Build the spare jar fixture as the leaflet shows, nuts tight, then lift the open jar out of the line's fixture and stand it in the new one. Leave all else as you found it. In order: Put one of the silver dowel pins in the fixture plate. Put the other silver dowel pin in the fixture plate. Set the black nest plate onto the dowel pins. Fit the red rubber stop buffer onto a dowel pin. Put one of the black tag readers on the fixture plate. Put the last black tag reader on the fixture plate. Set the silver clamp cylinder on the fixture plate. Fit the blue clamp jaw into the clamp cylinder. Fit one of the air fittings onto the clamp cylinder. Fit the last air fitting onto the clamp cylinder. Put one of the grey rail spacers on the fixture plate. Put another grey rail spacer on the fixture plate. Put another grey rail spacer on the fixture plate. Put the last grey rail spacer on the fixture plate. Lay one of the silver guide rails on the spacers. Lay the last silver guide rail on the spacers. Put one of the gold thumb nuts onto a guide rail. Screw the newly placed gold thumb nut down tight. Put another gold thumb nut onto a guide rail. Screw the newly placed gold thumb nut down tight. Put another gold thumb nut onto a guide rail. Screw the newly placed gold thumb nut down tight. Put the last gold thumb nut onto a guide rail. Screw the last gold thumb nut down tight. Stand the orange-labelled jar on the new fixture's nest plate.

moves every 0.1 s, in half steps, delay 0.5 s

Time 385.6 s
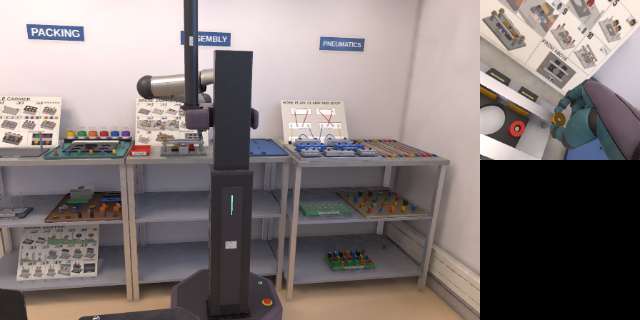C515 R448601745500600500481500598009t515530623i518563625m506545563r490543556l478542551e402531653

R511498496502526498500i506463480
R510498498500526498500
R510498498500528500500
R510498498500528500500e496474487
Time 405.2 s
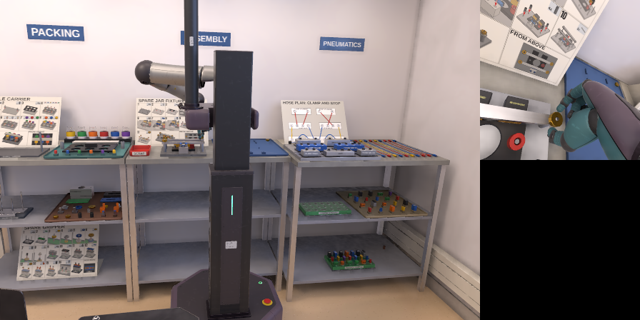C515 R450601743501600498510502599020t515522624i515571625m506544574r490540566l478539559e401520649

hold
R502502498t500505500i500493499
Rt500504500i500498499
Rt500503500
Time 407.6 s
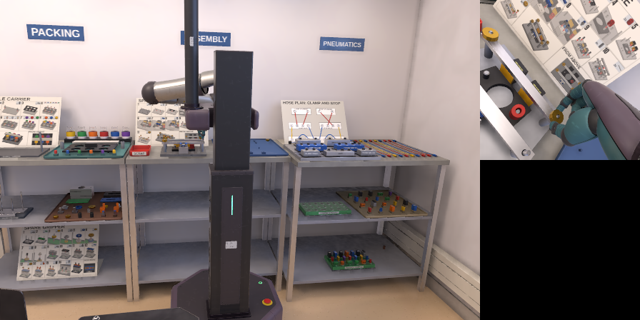C515 R450601743500600500452500588007t516534624i516567625m507544566r490540558l479541553e405537660

R503500496500524500500
R503500496500532500500e491482468
R504498499500536500500
R504498499500538500500
R504498499500538500500
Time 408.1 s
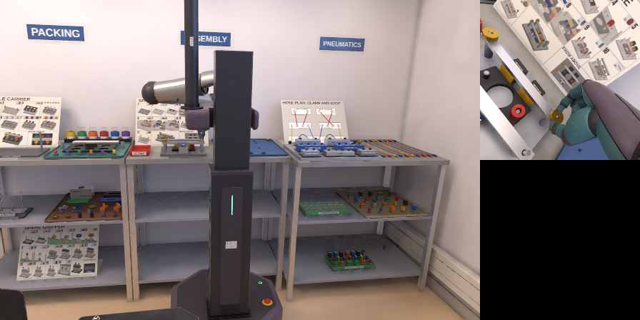C515 R450601743500600500452500588007t516534624i516567625m507545563r490541557l478542551e405536660

R506498499500538500500
R507498497500538498500
R507498497500538498500e494466473
R509498497500538498500t511536481
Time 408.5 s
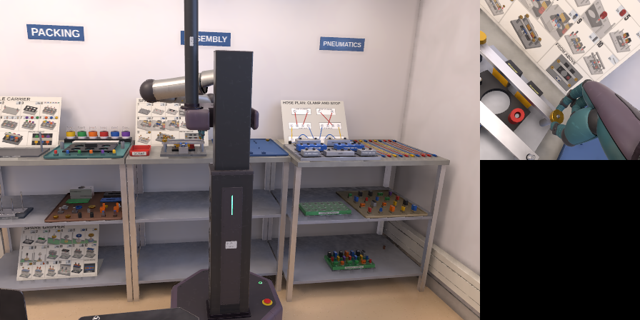C515 R450601743500600500467500595007t514534624i516567625m507545563r490543556l478542551e403533655

R509498497500532498500
R510498498500524498500t514536481i505462481
R510498498500518498500
R510498498500516498500
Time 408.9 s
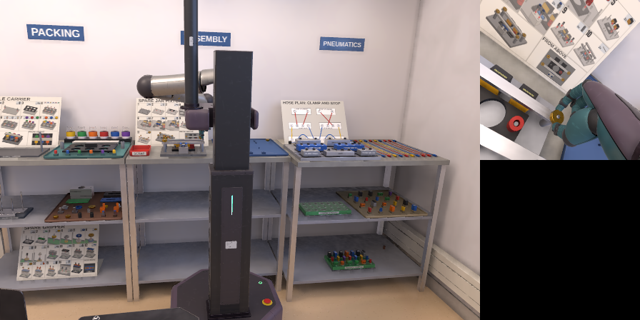C515 R450601743499600500487500599006t510534623i518567625m507545563r490543556l478542551e402528651

R511498496500516498500t516537480
R511498496500516500500
hold
R502498498500500500500
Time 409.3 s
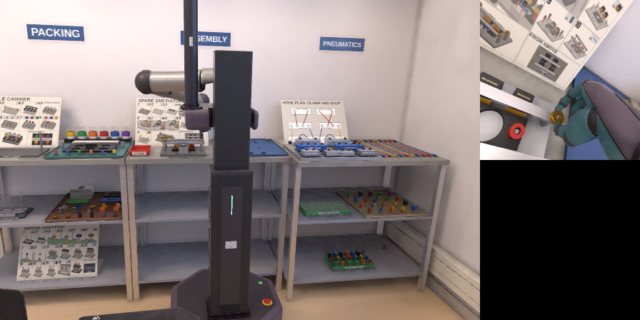C515 R450601743499600500503500600006t509535623i518566625m507545563r490543556l478542551e401523649

Rt517537480
hold
hold
hold
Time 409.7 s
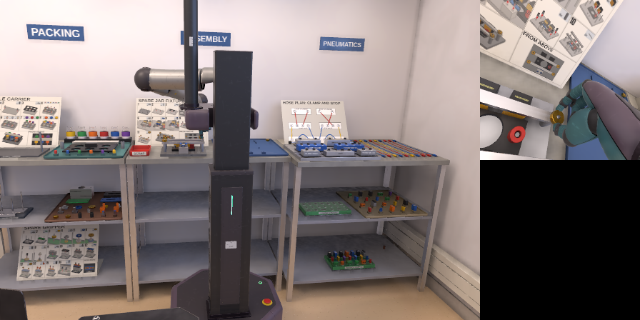C515 R450601743499600500510500599006t510534623i517567625m507545563r490543556l478542551e401521648

Rt516534483i505465484
Rt508517494i501484495
Rt500499500i500501500
Rt500498500i500503500
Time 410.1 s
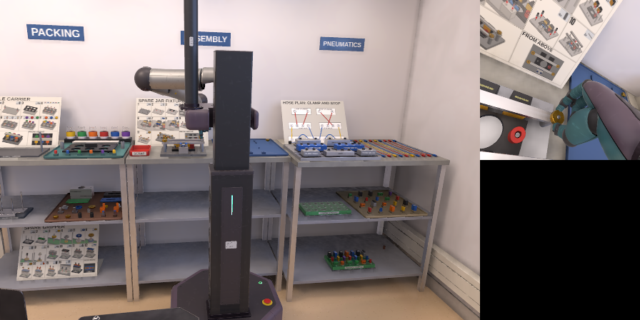C515 R450601743499600500509500600006t511534623i517566625m507545563r490543556l478542551e401521648

Rt500496500i500504500
R502498498t502489500i499506500m500499504r500499502l500499502
Rt504490500i499506500m500499507r500498506l500499503
Rt504494500i499502500m500499507r500499505l500499503
Ri499497500m500500506r500499503l501497504
R502498498t501500501m500500504r500500502l501498503
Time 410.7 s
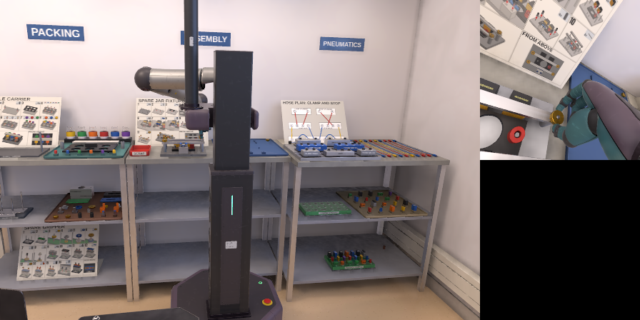C515 R450601743500600500509500600010t510531624i517570625m507545563r490543556l478542551e401521648

R502496498r500500502l501499503
R502486498m500500502r500500502
R504474501t501499500i500501500r500500502
R526462518500502500500r500500502l500500501
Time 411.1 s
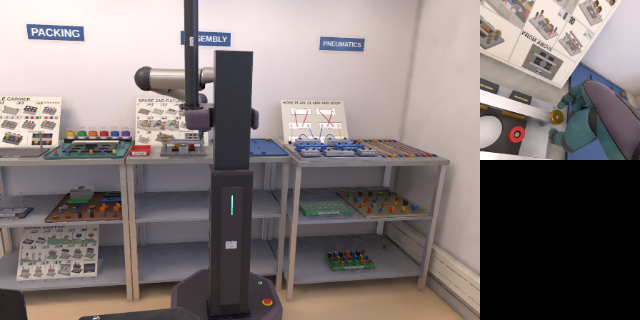C515 R450601743500600500509500600022t514522624i516575625m507543570r490541561l478540555e401521648

R558456543500504500500l500500501
R596462574500508500500r500499501
R623476596500512500500r500499501l500501501e534516647
R639488609500514500500
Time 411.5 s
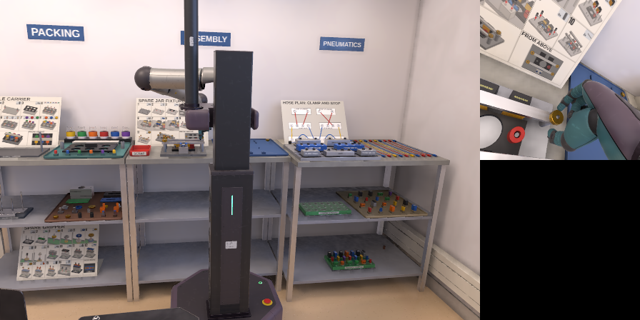C515 R450600743500600500509500600020t514522625i515572625m507543574r490541564l479538558e401519648

R648496612500516500500
R652498613500516500500e584522665
R652498615502516500500e595520655
R652498615502516500500e607522644
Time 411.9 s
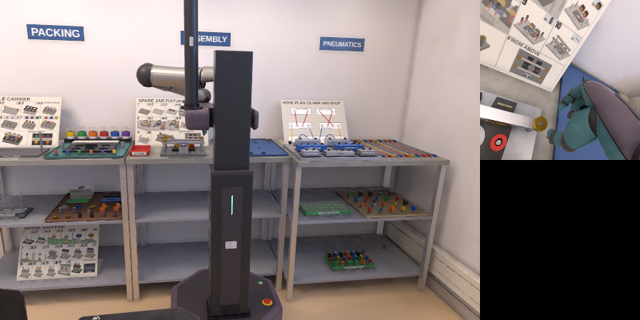C515 R459594750500600500512500599022t515521624i515573625m507543574r490540565l479538559e404518663

R652498615502516500500e617516634
R650498615502516500500e627514623
R650498615502516500500e633514610
R650498617502516498500e642518599
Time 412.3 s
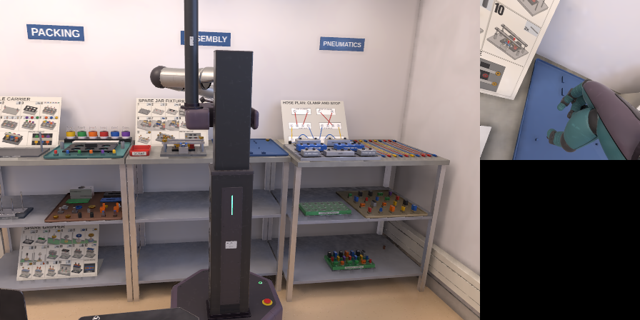C515 R481593769500600500520500598022t515521624i515573625m507543574r490540566l479539560e416521690

R650498617502518498500e650516588
R650504617500518498500e664522578
R648508614502516500500e674532564
R637526606502516500500
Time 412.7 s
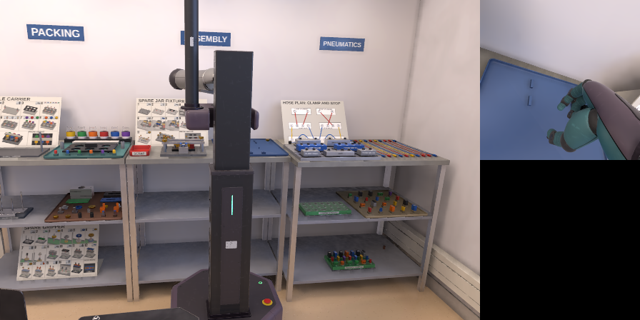C515 R505593787499600500529501596022t515521624i515573625m507543574r490540566l479539560e435523710

R619550592502514500500
R583562566
R549560538502506498500
R519544519
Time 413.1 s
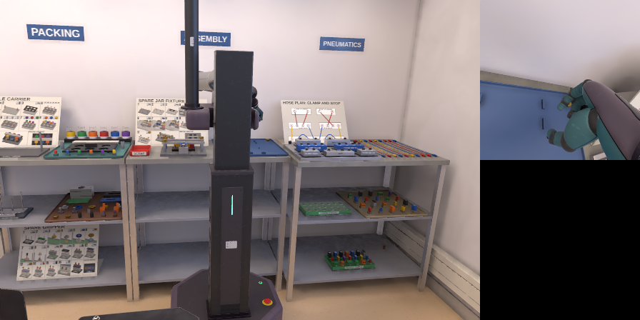C515 R529593806500600499537501593022t515521624i515573625m507543574r490540566l479539560e460527724

hold
R500510502
R498502500502500500500
hold
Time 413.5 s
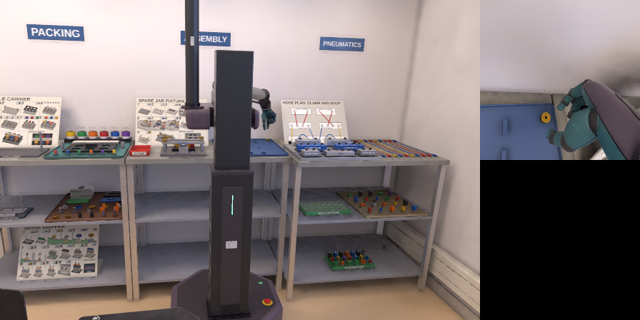C515 R547601820499600499544501590022t515521624i515573625m507543574r490540566l479539560e484533727

hold
hold
hold
R496498497
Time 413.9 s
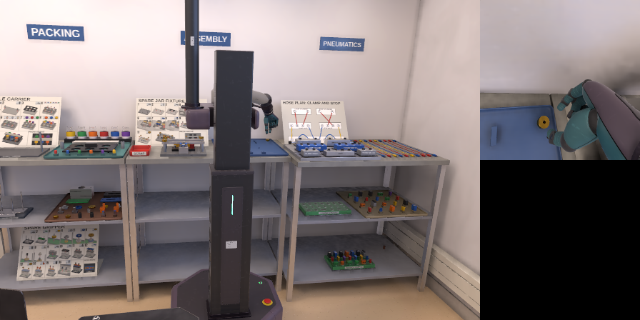C515 R549605822500600499544500590022t515521624i515573625m507543574r490540566l479539560e486535727

hold
hold
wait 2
R498502498
R498510498
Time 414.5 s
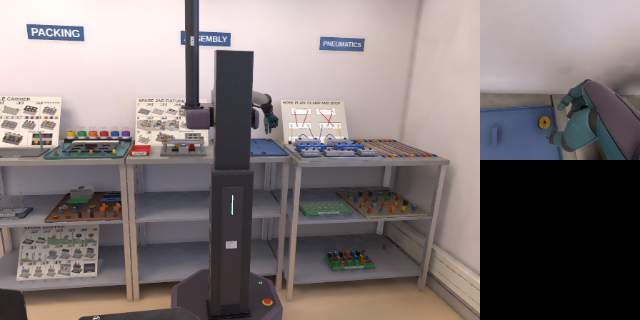C515 R548605822500600500544500590022t515521624i515573625m507543574r490540566l479539560e486535727

R499526496
R499538496
R499548496e513534494
R501550496
R500542498
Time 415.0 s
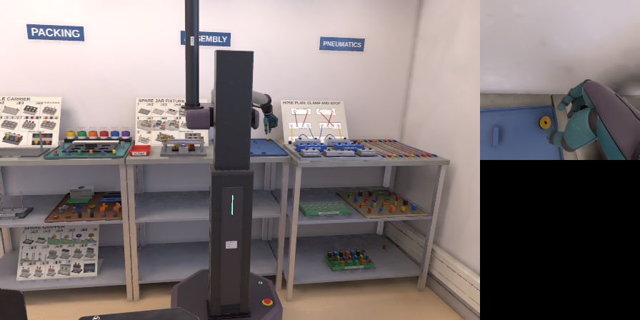C515 R548606822500600500544500590022t515521624i515573625m507543574r490540566l479539560e486535727

R500530498
hold
hold
hold
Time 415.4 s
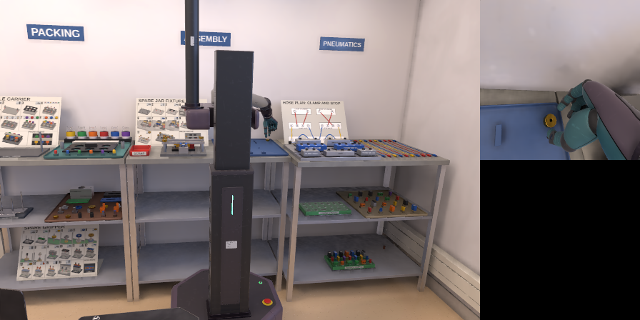C515 R548613822500600500544500590022t515521624i515573625m507543574r490540566l479539560e488540726

Rt500505500i500495500
hold
R500500498t500505500
Rt500504500i500495500
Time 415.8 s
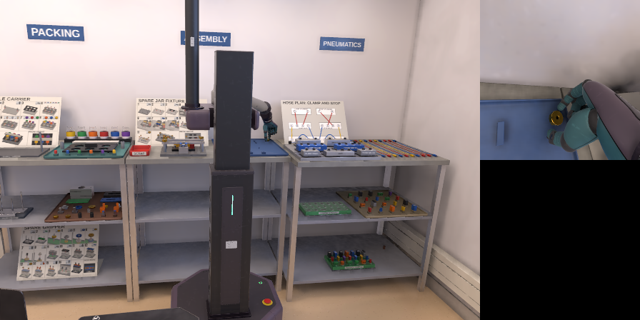C515 R548617822500600500544500590022t515521624i515573625m507543574r490540566l479539560e489542726

Rt500504500i500495500
Rt500504500i500501500
Rt500501500i500498500
Rt500505498i501493498m500500499r500500499l500500499
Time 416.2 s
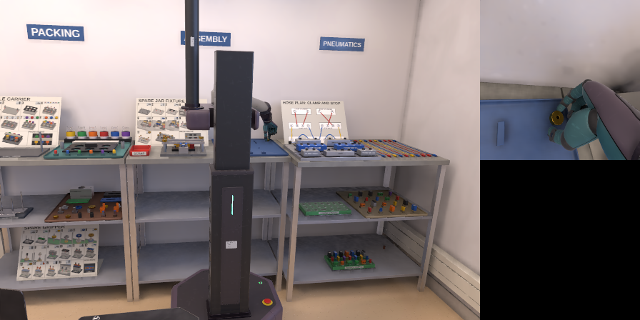C515 R548617822500600500544500590015t515526624i515569625m507543574r490540566l479539560e489542726

Rt500510497i501488497m500500497r500500497l501500497
Rt501512496i502487496
Rt501512497m500500497r500500497l501501497
Rm500500497r500500497l501500498
